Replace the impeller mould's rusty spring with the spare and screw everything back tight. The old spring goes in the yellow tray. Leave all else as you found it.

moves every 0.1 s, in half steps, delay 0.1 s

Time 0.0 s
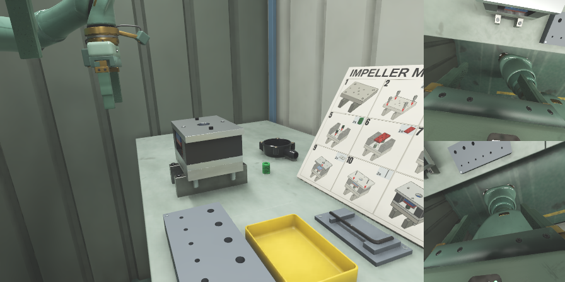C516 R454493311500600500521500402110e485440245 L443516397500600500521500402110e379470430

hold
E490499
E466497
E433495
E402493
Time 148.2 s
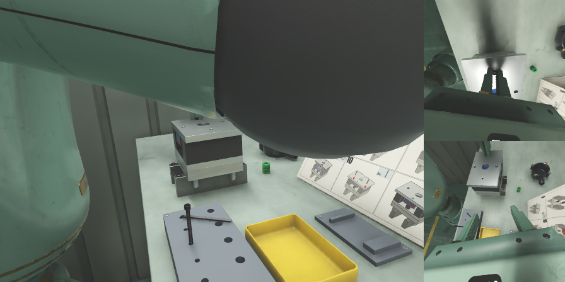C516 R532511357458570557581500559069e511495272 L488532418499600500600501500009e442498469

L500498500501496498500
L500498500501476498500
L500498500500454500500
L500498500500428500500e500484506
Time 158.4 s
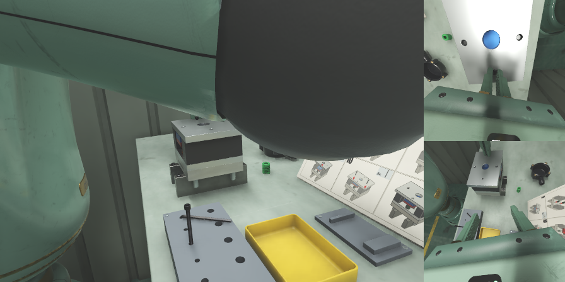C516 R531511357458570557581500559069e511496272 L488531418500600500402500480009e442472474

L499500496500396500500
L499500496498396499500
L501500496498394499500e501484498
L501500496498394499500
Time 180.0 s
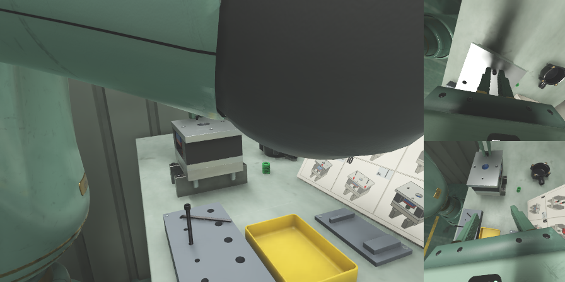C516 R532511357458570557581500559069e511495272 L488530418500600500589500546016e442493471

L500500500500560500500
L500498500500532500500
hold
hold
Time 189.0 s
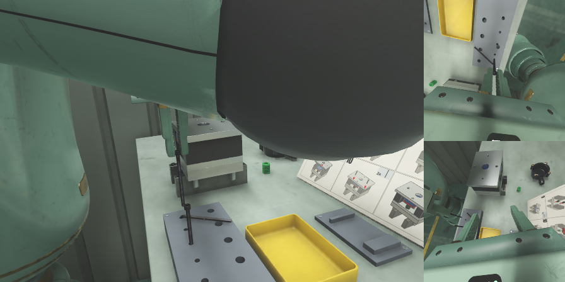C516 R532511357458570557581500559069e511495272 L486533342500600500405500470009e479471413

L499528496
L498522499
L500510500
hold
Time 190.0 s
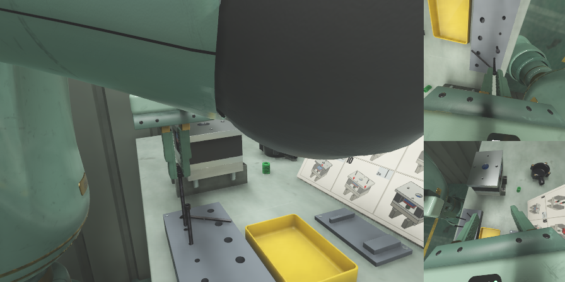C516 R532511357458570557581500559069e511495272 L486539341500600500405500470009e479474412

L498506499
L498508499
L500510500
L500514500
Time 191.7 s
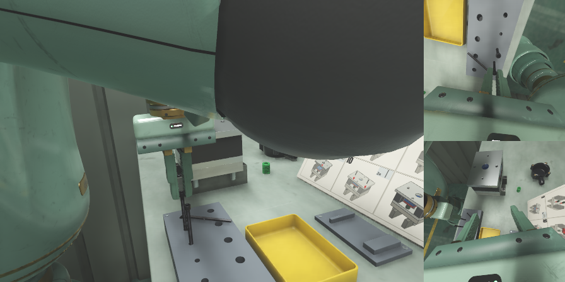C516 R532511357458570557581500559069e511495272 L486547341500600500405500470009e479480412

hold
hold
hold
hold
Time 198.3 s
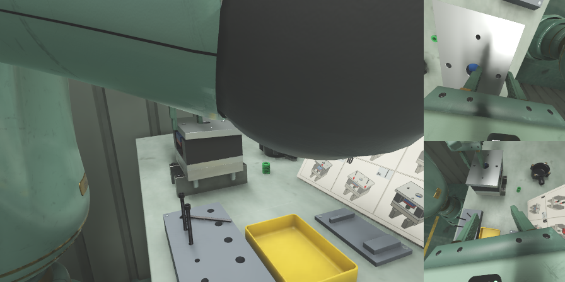C516 R532511357458570557581500559069e511495272 L483533400498600499405498469050e453474466

L504486501
L504488501
hold
hold
hold
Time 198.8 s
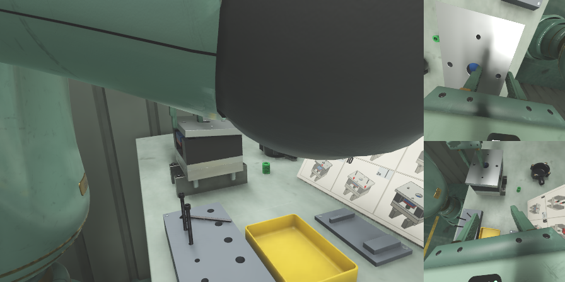C516 R532511357458570557581500559069e511495272 L484532400498600499405498469051e453473466

L502490501
L500490500
L498492499
hold
hold
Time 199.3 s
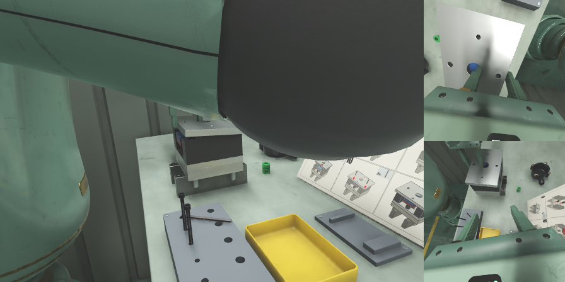C516 R532511357458570557581500559069e511495272 L483532400499600500405499469051e453473466

L498492499
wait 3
L498490499
L498488499
L498486499
L496486499
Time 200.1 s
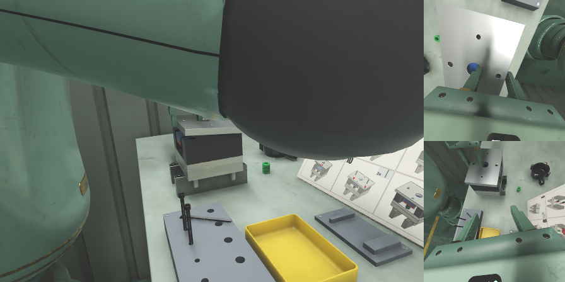C516 R532511357458570557581500559069e511495272 L483531400499600500405499469051e453472466

L498486499
L500484500
L500484500
L500478500
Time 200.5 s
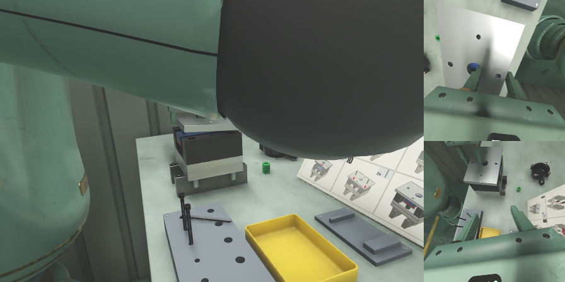C516 R532511357458570557581500559069e511495272 L483529400499600500405499469051e453471466

L500478500
L500484500
L498488499
L498488499501500496500
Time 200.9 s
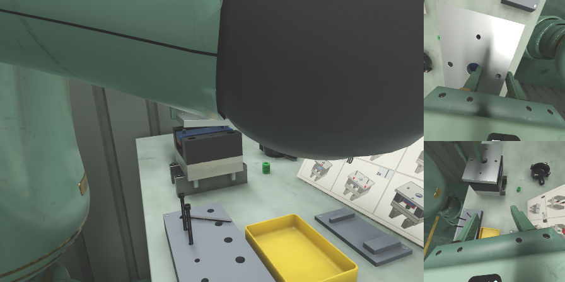C516 R532511357458570557581500559069e511495272 L483526400499600500405499469051e453469466

hold
hold
hold
L499494504
L497494510
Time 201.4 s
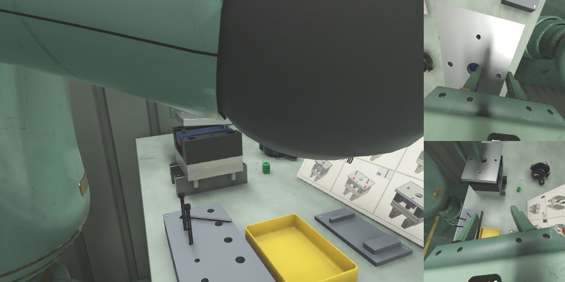C516 R532511357458570557581500559069e511495272 L483526400500600500405500469051e453469466

L493492515
L493492517
L494492519
L493492521
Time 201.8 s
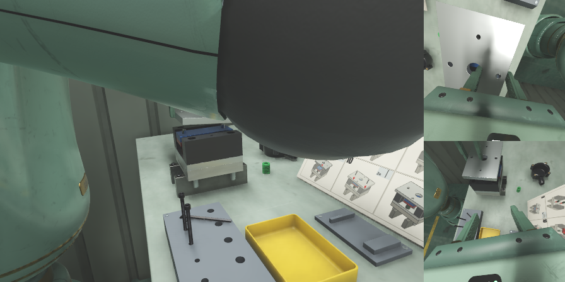C516 R532511357458570557581500559069e511495272 L482526403500600500405500469051e450469468

L491492522
L490490526503500497500e476508517
Re499504502 L491490529
L490494530501500496500
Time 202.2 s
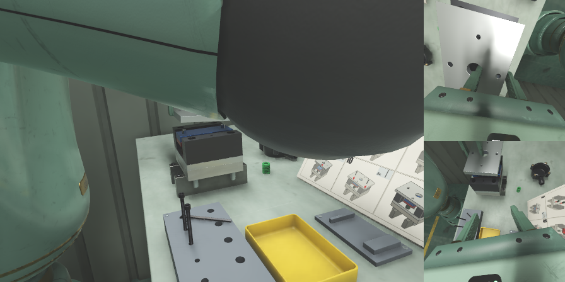C516 R532511357458570557581500559069e511495272 L481525408500600500405500469051e446470471

L488494532
L489492534501500496500
L487492536
L486494537501500496500
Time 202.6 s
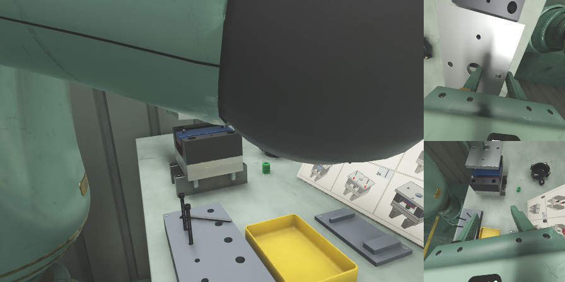C516 R532511357458570557581500559069e511496273 L479525415501600500405501469051e438471476

L485496539
L485496541503498497500
L484496543
L484494543501500496500
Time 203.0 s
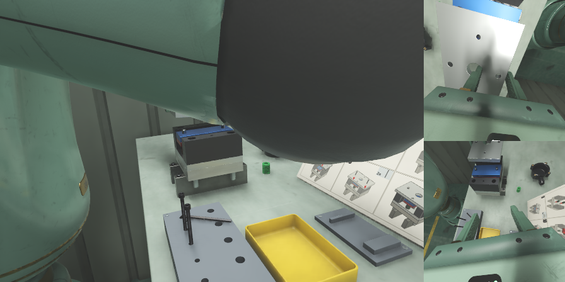C516 R532511357458570557581500559069e511496273 L475525424502600501405502469051e429473480

L486494544
L485494546502500494500
L485494546
L486494544
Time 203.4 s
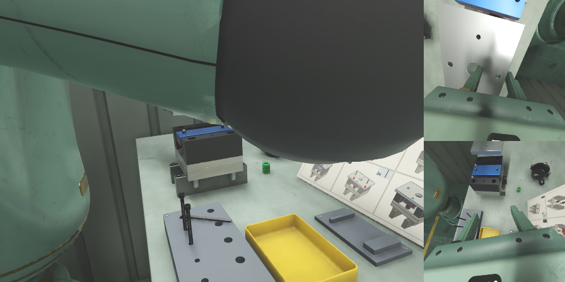C516 R532511357458570557581500559069e511496273 L472526434503600501405503469051e418474484

L488494544
L487496542503500497500
L487500540
L488506538
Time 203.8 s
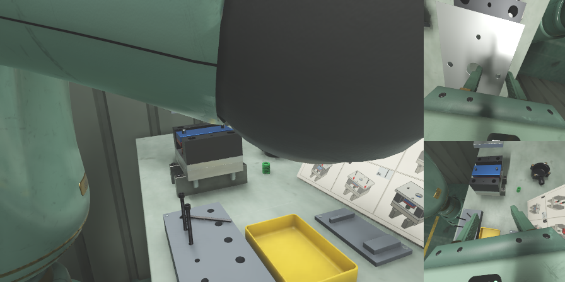C516 R532511357458570557581500559069e511496273 L470526444504600501405504469051e408475485

L488516536502498494500
L488526536
L490532532
L491534527
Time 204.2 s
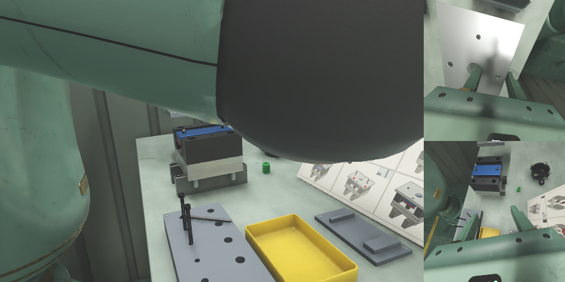C516 R532511357458570557581500559069e511496273 L467531453506600502405506469051e400476485

L495536515503500497500
L495534509
L496534505501500496500
L497534503
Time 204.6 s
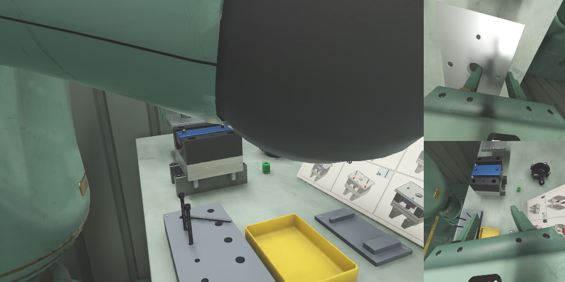C516 R532511357458570557581500559069e511496273 L466540457506600502405506469051e397478485

L497534501501500496500
L499534502
L499532502501500496500
L500530500
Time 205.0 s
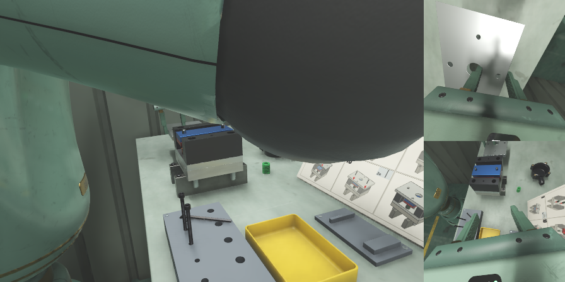C516 R532511357458570557581500559069e511496273 L466550458507600502405507469051e397480485

L499528497501500496500
L499528496
L499524496
L501520498
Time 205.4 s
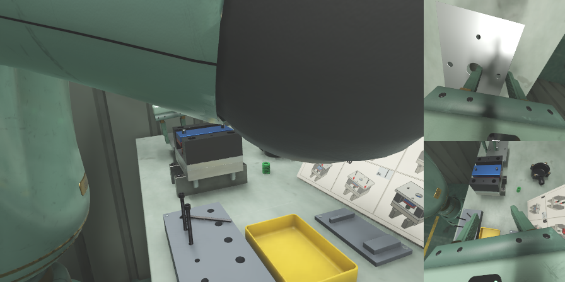C516 R532511357458570557581500559069e511496273 L466558458507600502405508469051e398482485

L500518500
L498516499
L498512499
L498510499
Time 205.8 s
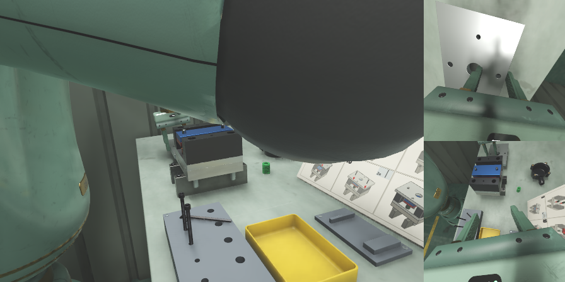C516 R532511357458570557581500559069e511496273 L466564458507600502405508469051e400485485

L498508499
L500506500e506498500
L500502500
L501498498
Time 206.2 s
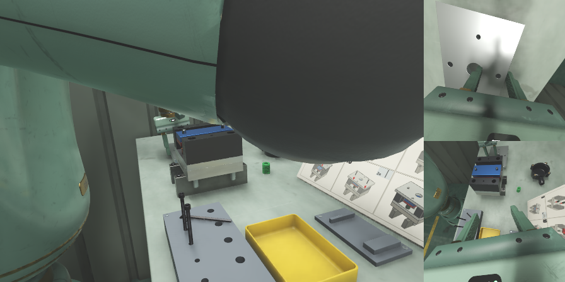C516 R532511357458570557581500559069e511496273 L466567458507600502405507469051e401485485

L499496497
L500498500
L500498500
L500496500
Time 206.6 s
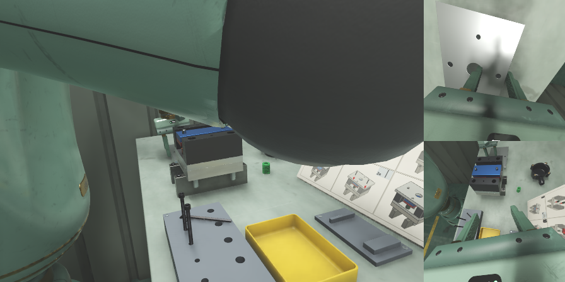C516 R532511357458570557581500559069e511496273 L466568458507600502405508469051e401485485

L501496498
L501498498
hold
L498494499
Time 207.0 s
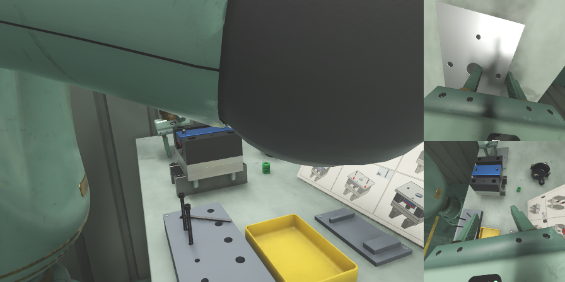C516 R532511357458570557581500559069e511496273 L466569458507600502405508469051e401486485

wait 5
L501492498
hold
hold
L500492500
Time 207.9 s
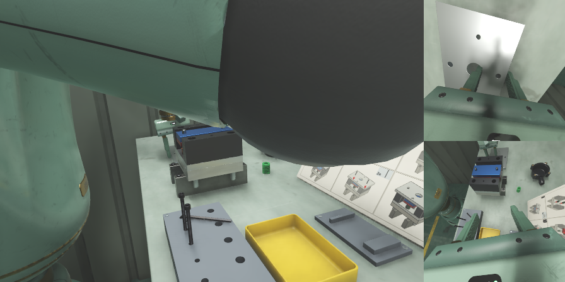C516 R532511357458570557581500559069e511496273 L466569458507600502405508469051e401486485

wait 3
L500494500
L500496500
L499496497
L499496497
hold
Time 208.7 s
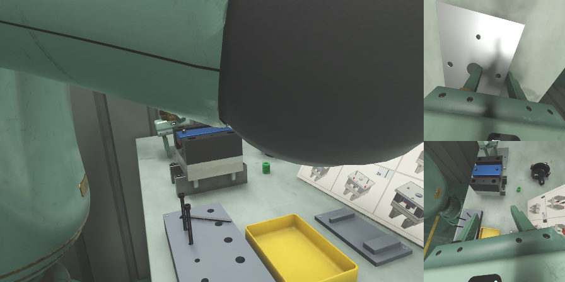C516 R532511357458570557581500559069e511496273 L466570458508600502405508469051e401486485

hold
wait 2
L498500499500500500514
hold
hold
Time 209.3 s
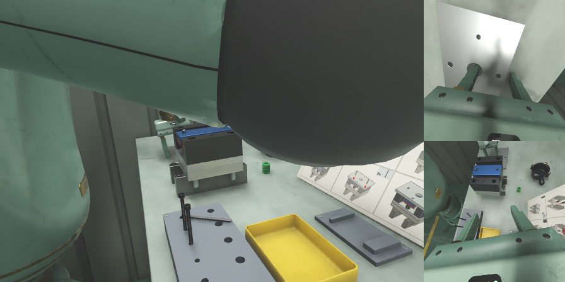C516 R531511357458570557581500559069e511496273 L466570458508600502405508469065e401486485

hold
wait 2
L500494500
L500488500
L498482499
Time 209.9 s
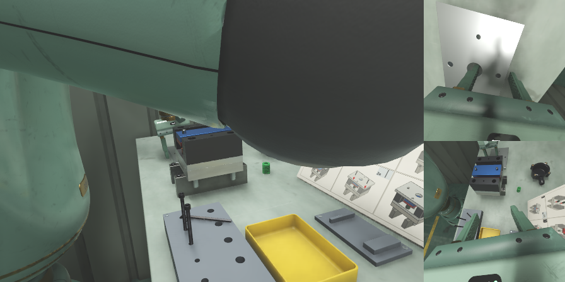C516 R532511357458570557581500559069e511496273 L466569458508600502405508469065e401485485

L498478499
L498478499
L498480499500500500503
L500476500
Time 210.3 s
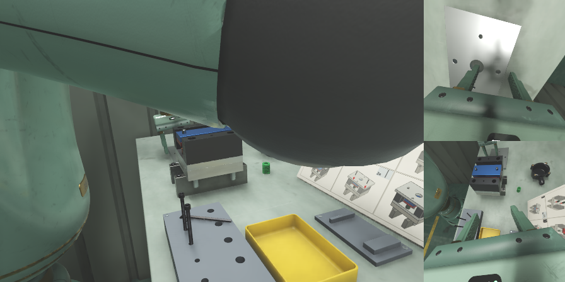C516 R532511357458570557581500559069e511496273 L466564458508600502405508469066e399484485

L500472500500502500500
L501468498499510502495
L501466498501516503500
L501464498502520501500
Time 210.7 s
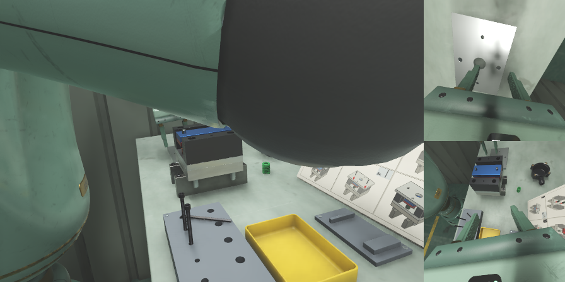C516 R531511357458570557581500559069e511496273 L466558458507600502404508474063e399483485

L501460496500522500500
L502458494499522502500
L504456495501524503500
L507452492501526503503
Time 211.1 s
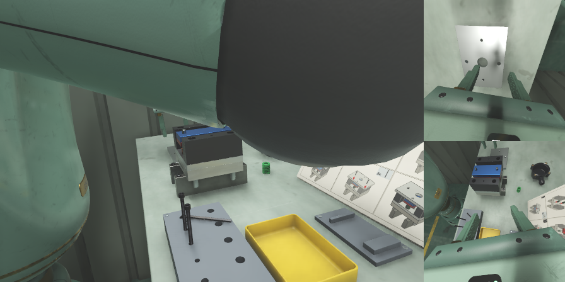C516 R531511357458570557581500559069e511496273 L467548457507600502401507493063e398480485

L507450485499528502500
L511448480500528500496
L514448475502530501495
L517448468501530503500
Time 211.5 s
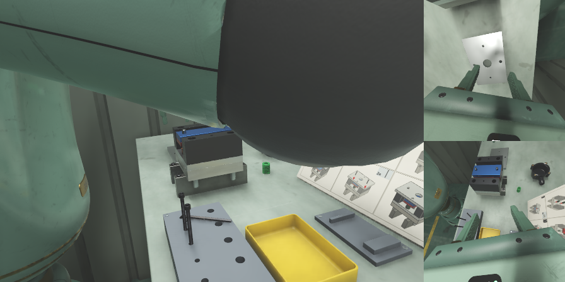C516 R531511357458570557581500559069e511496273 L469539454507600501401507512061e399479485

L519452462501530503500
L519462460499532502500
L519472460499532502500e545486496
L522480459501532503500
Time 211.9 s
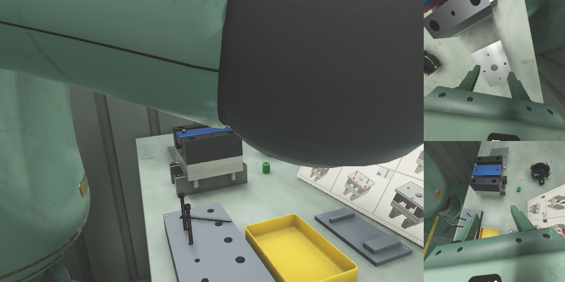C516 R531511357458570557581500559069e511496273 L473529445505600500407505535061e408477485

L523486455501532503503
L523490448499530502500
L523490447500530500495
L526490445500532500500
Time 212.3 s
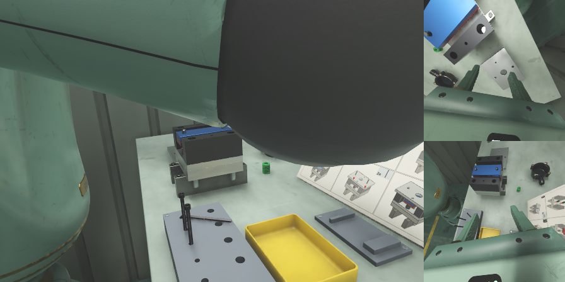C516 R532511357458570557581500559069e511496273 L478526435503600500418503556064e420475483

L528492446499532502500
L526494445501530503500
L523496448502530501500
L522498450500528500500
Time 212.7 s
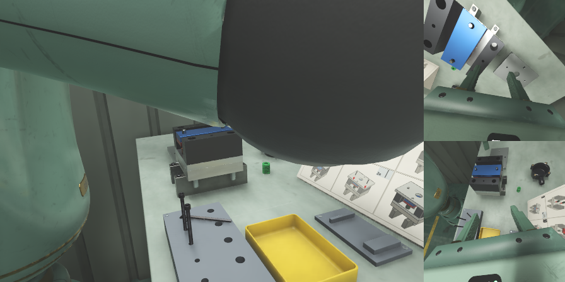C516 R532511357458570557581500559069e511496273 L484525423502600500433501575059e434474479

L522498452500528500503
L522502452500526500500
L522508452500524500496
L520512456500524500500
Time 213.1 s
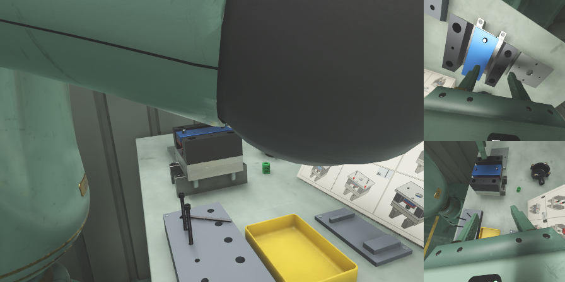C516 R532511357458570557581500559069e511496273 L489526411501600500452500588058e448476470

L519516462500522500500
L514518471500520500500
L509518478499518502500
L503520484500512500500
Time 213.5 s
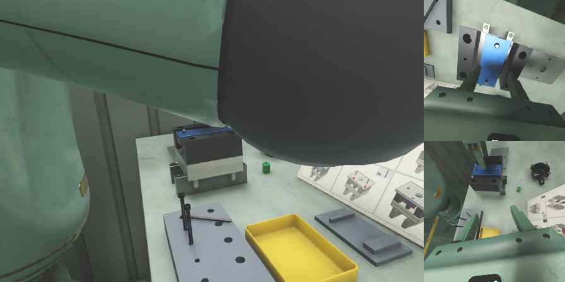C516 R532511357458570557581500559069e511496273 L492529405500600500465500594058e453478466

L501520492
L499518496
L501514498
L499510497
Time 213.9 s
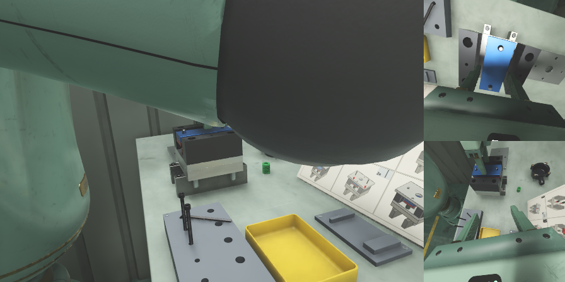C516 R531511357458570557581500559069e511496273 L493534403500600500469500595058e455482464

hold
hold
hold
L500498500
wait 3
L497500501
hold
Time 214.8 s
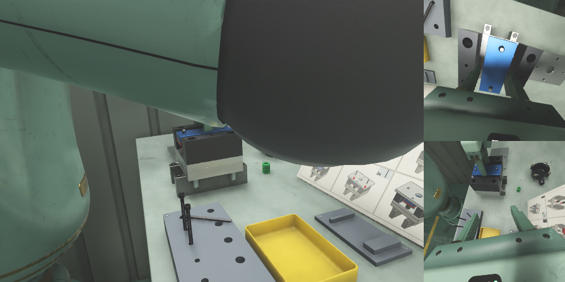C516 R532511357458570557581500559069e511496273 L493534403500600500469500595058e455483464

L497502501
L498504499
L498504499
L498506499
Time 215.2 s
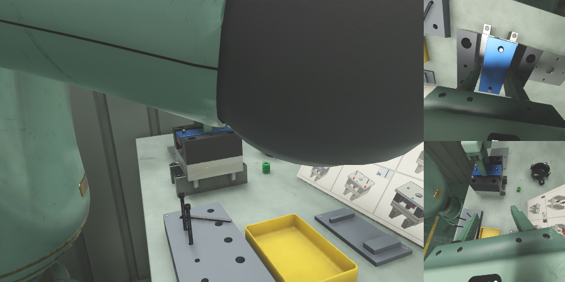C516 R532511357458570557581500559069e511496273 L493535403500600500469500595058e454483464

L498508499
L499508502
L499510502
L498510499
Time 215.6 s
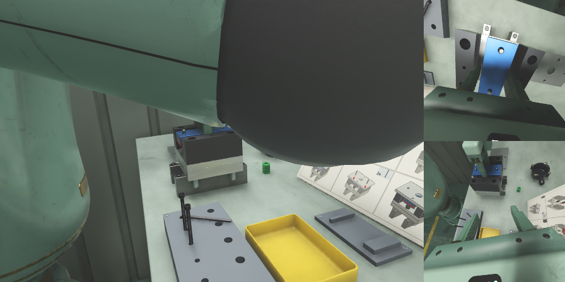C516 R532511357458570557581500559069e511496273 L493537403500600500469500595058e454484464

L498508499
L500506500
hold
hold
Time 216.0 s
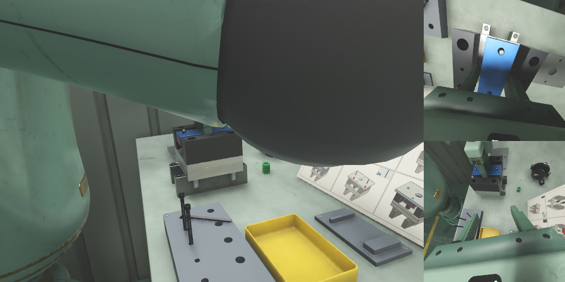C516 R532511357458570557581500559069e511496273 L493539403500600500469500595058e454486464

hold
L498502499
L500504500
L500508500
L498510499
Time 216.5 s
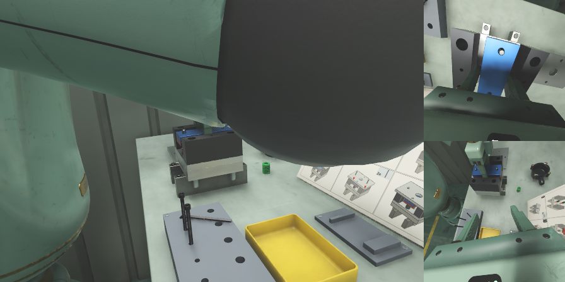C516 R532511357458570557581500559069e511496273 L493540403500600500469500595058e454486464

L498510499
L498508499
L498506499
L498506499
